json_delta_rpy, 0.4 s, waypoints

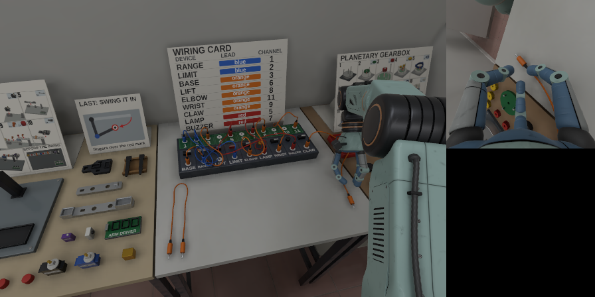R 372 -270 54, -66 9 -75, 74 -9 -67, 26, tips 0 -21 147, 18 10 147, -18 10 147. Base. Camera 63 195 598, 68 -13 -72, -19 -98 0

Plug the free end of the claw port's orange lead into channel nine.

{"arm": {"position": {"x": -3.3, "y": -0.5, "z": -6.8}, "rotation": {"roll": -0.8, "pitch": 1.2, "yaw": 0.0}, "thumb": {"thumb_x": 0.0, "thumb_y": -0.1, "thumb_z": 0.0}, "index": {"index_x": 0.2, "index_y": 0.6, "index_z": -0.5}, "middle": {"middle_x": 0.2, "middle_y": -0.1, "middle_z": -0.1}}}
